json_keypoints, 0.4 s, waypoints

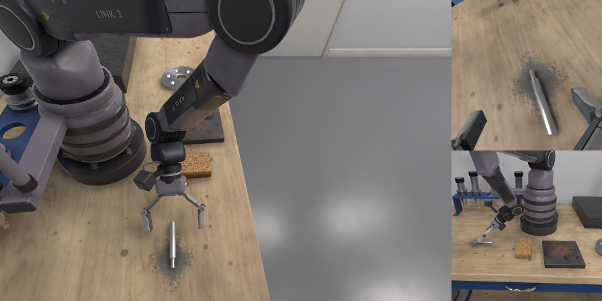R 181 -248 952, 3 -71 -70, -99 8 -12, 92. Camera 222 -444 1430, 14 62 -77, 99 -13 7
{"arm": {"points": [178.1, -163.1, 1036.0, 236.8, -253.0, 958.5, 126.1, -243.9, 944.9]}}

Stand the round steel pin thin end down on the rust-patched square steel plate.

{"arm": {"points": [172.9, -160.5, 1021.6, 231.5, -245.5, 938.7, 119.6, -247.8, 937.5]}}
